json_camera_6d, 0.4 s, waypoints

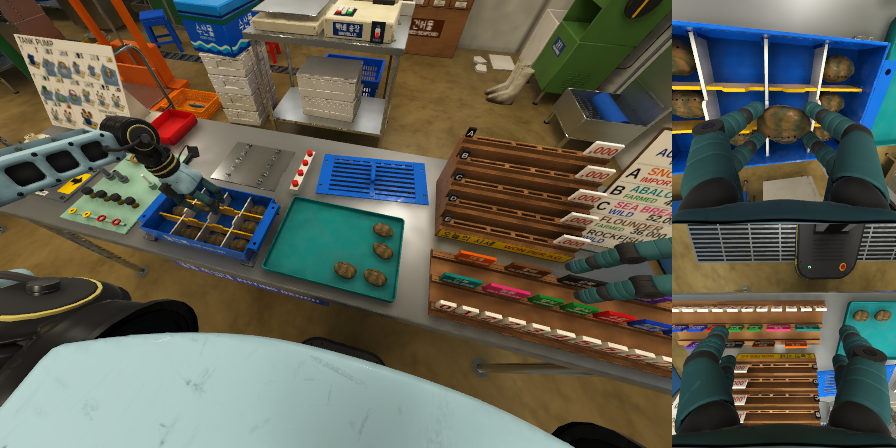R 360 80 257, 0 54 84, -97 -21 14, 112, tips 19 -66 131, 19 66 131, -19 66 131, -19 -66 131. L -345 -53 605, 18 51 84, 96 9 -26, 40, tips 19 28 131, 19 -28 131, -19 -28 131, -19 29 131. Base. Camera 573, 0 -54 -84
{"right": {"position": [0.360, 0.080, 0.257], "rotation": [-0.252, 0.815, -0.522, -0.968, -0.212, 0.137], "gripper": 0.112, "thumb": [0.019, -0.066, 0.131], "index": [0.019, 0.066, 0.131], "middle": [-0.019, 0.066, 0.131], "ring": [-0.019, -0.066, 0.131]}, "left": {"position": [-0.345, -0.053, 0.605], "rotation": [0.206, -0.855, 0.476, 0.962, 0.089, -0.258], "gripper": 0.040, "thumb": [0.019, 0.028, 0.131], "index": [0.019, -0.028, 0.131], "middle": [-0.019, -0.028, 0.131], "ring": [-0.019, 0.029, 0.131]}, "base": [0.000, 0.000, 0.000]}

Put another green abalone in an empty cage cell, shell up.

{"right": {"position": [0.360, 0.081, 0.257], "rotation": [-0.252, 0.815, -0.521, -0.968, -0.211, 0.137], "gripper": 0.112, "thumb": [0.019, -0.066, 0.131], "index": [0.019, 0.066, 0.131], "middle": [-0.019, 0.066, 0.131], "ring": [-0.019, -0.066, 0.131]}, "left": {"position": [-0.401, -0.050, 0.632], "rotation": [0.145, -0.869, 0.473, 0.970, 0.031, -0.240], "gripper": 0.037, "thumb": [0.019, 0.027, 0.131], "index": [0.019, -0.026, 0.130], "middle": [-0.019, -0.027, 0.131], "ring": [-0.019, 0.027, 0.131]}, "base": [0.000, 0.000, 0.000]}
